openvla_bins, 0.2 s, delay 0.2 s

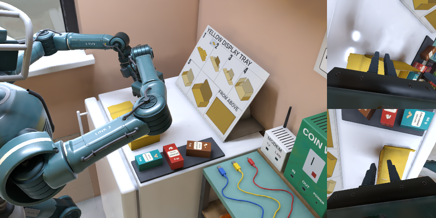R -37 -8 1211, 15 79 60, -68 52 -52, 30. L -85 -81 1368, 38 82 43, 52 20 -83, 14. Base. Camera 893, 1 -78 -63

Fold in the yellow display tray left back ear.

129 138 137 131 141 155 69 128 128 128 128 128 128 33 128 128 128
